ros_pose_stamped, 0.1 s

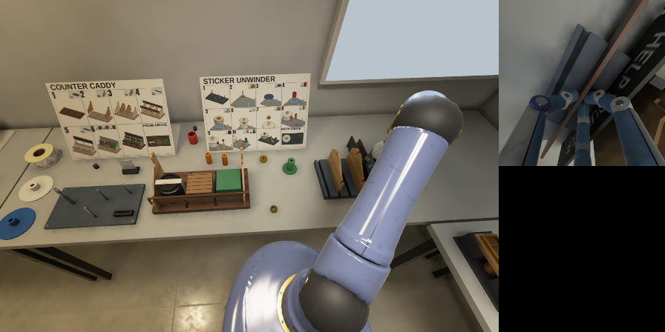R 489 -349 45, -1 -3 -100, 0 100 -3, 7, tips 0 -14 147, 8 7 145, -7 7 146. Base. Camera 14 147 743, 60 -3 -80, -5 -100 0
pose: {position: {x: 0.4894, y: -0.3495, z: 0.0445}, orientation: {x: -0.002, y: -1.000, z: 0.015, w: 0.004}}
gripper: {position: 0.0070}
thumb: {thumb_x: 0.0000, thumb_y: -0.0142, thumb_z: 0.1469}
index: {index_x: 0.0085, index_y: 0.0067, index_z: 0.1452}
middle: {middle_x: -0.0067, middle_y: 0.0066, middle_z: 0.1460}
base: {forward: 0.0000, left: 0.0000, turn_left: 0.000}

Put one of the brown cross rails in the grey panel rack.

pose: {position: {x: 0.4895, y: -0.3495, z: 0.0502}, orientation: {x: -0.002, y: -1.000, z: 0.015, w: 0.004}}
gripper: {position: 0.0151}
thumb: {thumb_x: 0.0000, thumb_y: -0.0182, thumb_z: 0.1459}
index: {index_x: 0.0125, index_y: 0.0087, index_z: 0.1452}
middle: {middle_x: -0.0137, middle_y: 0.0096, middle_z: 0.1460}
base: {forward: 0.0002, left: -0.0001, turn_left: 0.000}
